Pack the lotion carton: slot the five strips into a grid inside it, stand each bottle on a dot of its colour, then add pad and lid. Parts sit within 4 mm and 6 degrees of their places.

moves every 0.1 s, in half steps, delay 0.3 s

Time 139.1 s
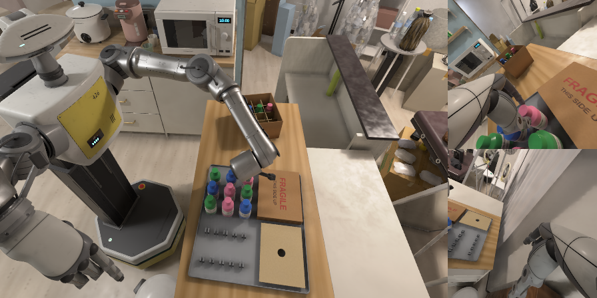C552 R439614278500600500588500452072t509490633i517608636m506547581r489543572e341594259 L522693376500600500484500401014t515471634i517427635m507453580r489457571e481611422

Lt500498500i500503499
Lt501493498i501508497m500500498r500500498
Lt501487496i502513496m500500496r500500497
Lt501486496i502513496r500500497
Lt501486496i502513496m500500496r500500497
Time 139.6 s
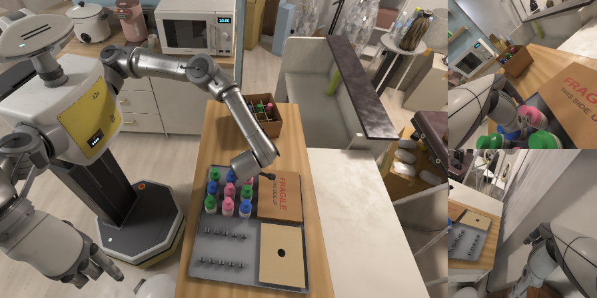C552 R439614278500600500588500452072t509490633i517608636m506547581r489543572e341594259 L522693376500600500484500401011t515469634i517430636m507453580r489457571e481611422

Lt501487496m500500497r500500497
Lt501487496m500500497r500500497
Lt501487496m500500497r500499497
L499494502t501487496m500500497r500499497
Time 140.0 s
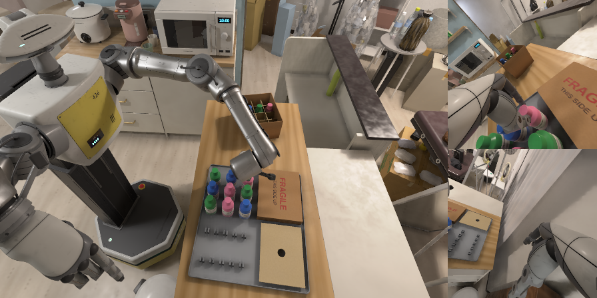C552 R439614278500600500588500452072t509490633i517608636m506547581r489543572e341594259 L522693376500600500484500401009t516468634i517431635m507453576r489456568e481611422

L499482502t501487496m500500497r500499497
L499466502t501487496m500500497r500499497
L497440503t501487497m500500497
L497414503t501487497m500499498r500499498
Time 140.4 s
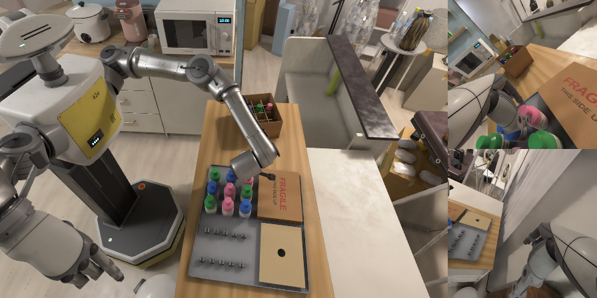C552 R439614278500600500588500452072t509490633i517608636m506547581r489543572e341594259 L522693376500600500484500401009t516468634i517431635m507453572r489456564e481611422

L500396506t501487497m500499498r500499499e486442502
L501394512t501487496
L511408538t501487496m500499499
L521430567t501487496
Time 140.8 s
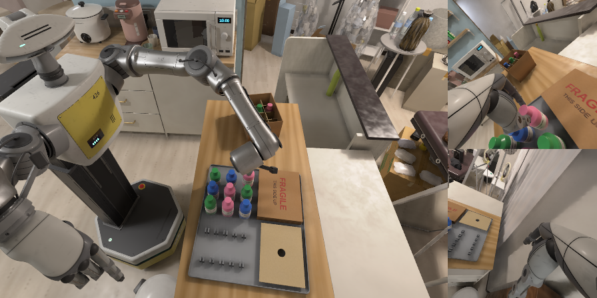C552 R439614278500600500588500452072t509490633i517608636m506547581r489543572e341594259 L522681376500600500483500401009t516468634i517432635m507453569r489455561e481604423

L532462591t501487496
L535486602t501487496
L537498606t501487496
L534498605t501487496
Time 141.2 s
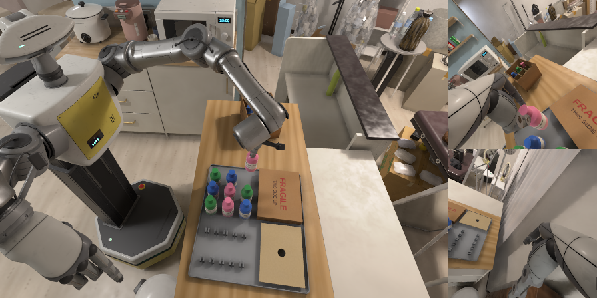C552 R439614278500600500588500452072t509490633i517608636m506547581r489543572e341594259 L524661383500600500483500401010t516468634i517431635m507451568r489454560e479591431

L534498603t501487496
L534498603t501487496
L536500604t501487496
L537500606t501487496e498498559
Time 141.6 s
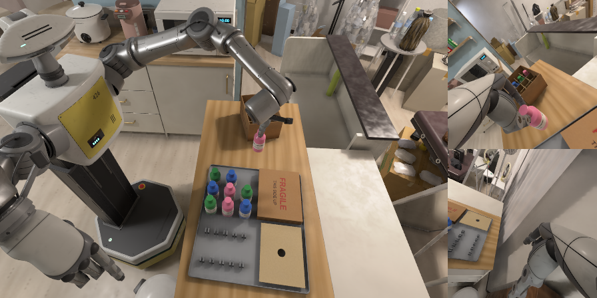C552 R439614279500600500588500452072t509490633i517608636m506547581r489543572e341594259 L533660405500600500483500401010t516468634i517431635m507451567r489454560e482587449

L537500606t501487496
L536498604t501487496
L536500604t501487497
L534498603t501487497
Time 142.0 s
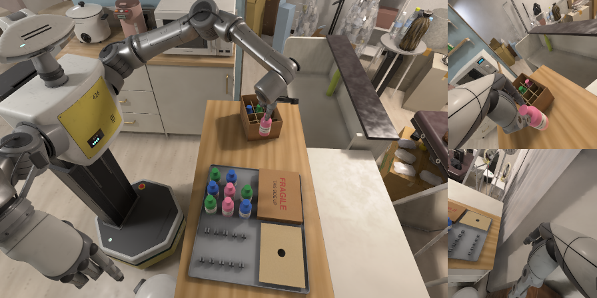C552 R439614278500600500588500452072t509490633i517608636m506547581r489543572e341594259 L541661428500600500483500401010t516468634i517431635m507451567r489454560e482586465

L532498599t501487497
L530500589t501487496
L521498565t501487496
L512498540t501487496
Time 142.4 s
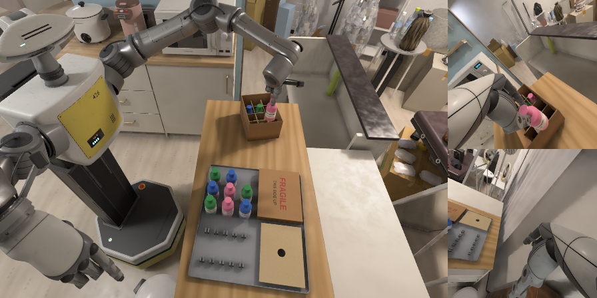C552 R439614278500600500588500452072t509490633i517608636m506547581r489543572e341594259 L549661447500600500483500401010t516468634i517432635m507451567r489454560e481587478

L505498517t501487496
L499498504t501487496
Lt501487496
Lt501487496
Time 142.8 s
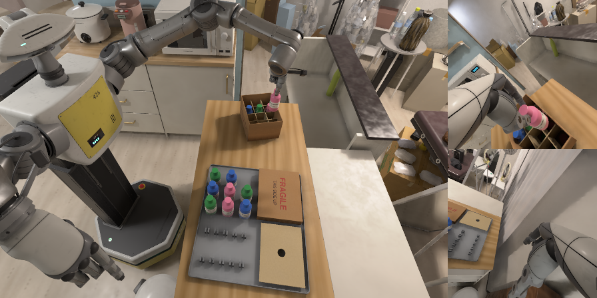C552 R439614279500600500588500452072t509490633i517608636m506547581r489543572e341594259 L555661465500600500484500401010t516468634i517431635m507451567r489454560e480589485

Lt501487496
Lt501487496
Lt501487496
L498498499t501487496
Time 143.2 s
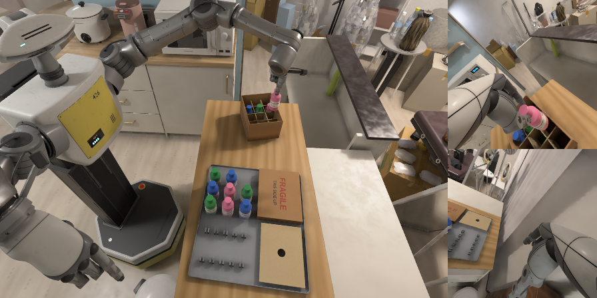C552 R439614278500600500588500452072t509490633i517608636m506547581r489543572e341594259 L556661465500600500484500401010t516468634i517431635m507451567r489454560e480589485

Lt501487496
Lt501487496
Lt501487496
Lt501487496
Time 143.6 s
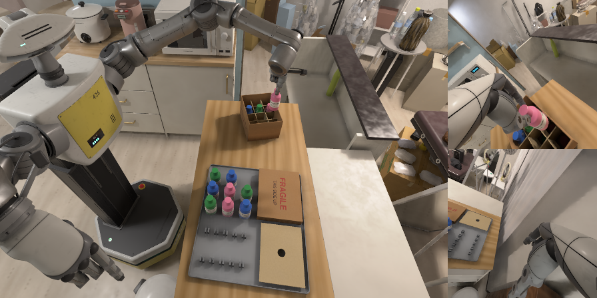C552 R439614279500600500588500452072t509490633i517608636m506547581r489543572e341594259 L556661465500600500484500401010t516468634i517431635m507451567r489454560e480589485

L495502504t501487496
L493514504t501487497
L493532506t501487497
L495550505t501487496
L497556503t501486496
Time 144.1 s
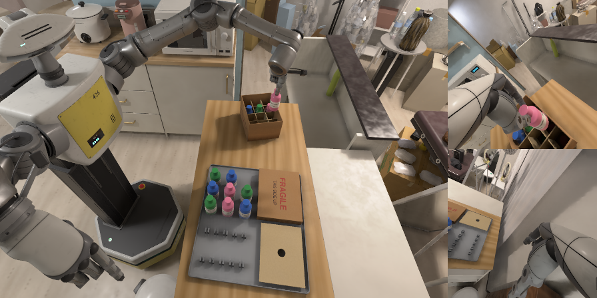C552 R439614279500600500588500452072t509490633i517608636m506547581r489543572e341594259 L555662465500600500484500401010t516468633i517431635m507451567r489454560e480589485

L498554501t501487496
L498556501t501487496e514526484
L496568501t501487496e516534483
L496568501t501487496
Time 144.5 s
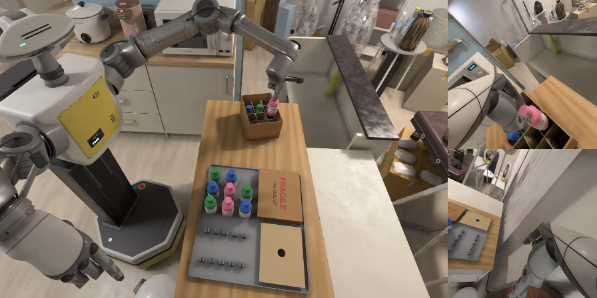C552 R439614279500600500588500452072t509490633i517608636m506547581r489543572e341594259 L555672465500600500484500401010t516468634i517431635m507451567r489454560e481594485

L499560502t501487496
L499544502t501487496
L496526501t501487496
L496512501t501493498i501507498
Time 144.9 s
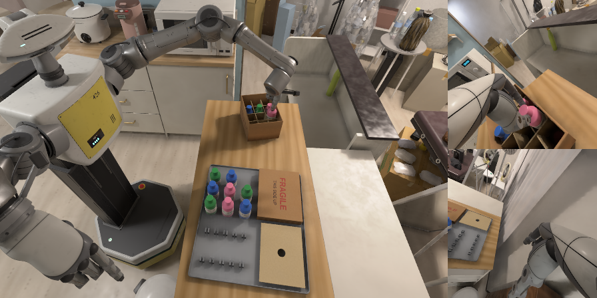C552 R439614278500600500588500452072t509490633i517608636m506547581r489543572e341594259 L555684465500600500484500401010t516468634i517431635m507451567r489454560e484600483

Lt500500501i500501500
Lt500501500i500499500
L499500502i500499500
Lt500500499i500499500
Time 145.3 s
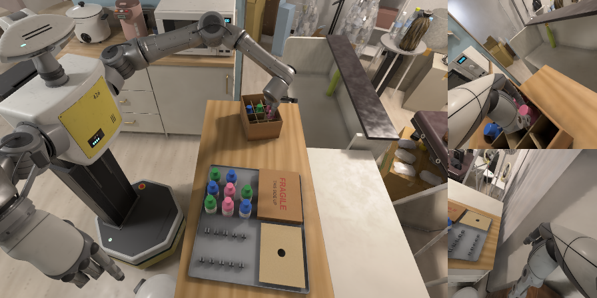C552 R439614279500600500588500452072t509490633i517608636m506547581r489543572e341594259 L555693465500600500484500401010t516468634i517431635m507451567r489454560e485604483

Lt500501500i500499500
L496498501502500499500i500498500
Lt500501500
L499498502
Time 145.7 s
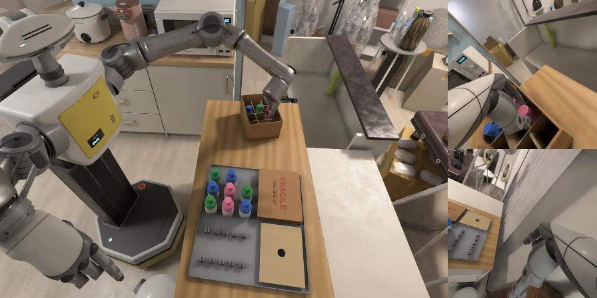C552 R439614278500600500588500452072t509490633i517608636m506547581r489543572e341594259 L555694465500600500484500401013t515470634i517430635m507451567r489454560e485605482

hold
hold
hold
L498484501
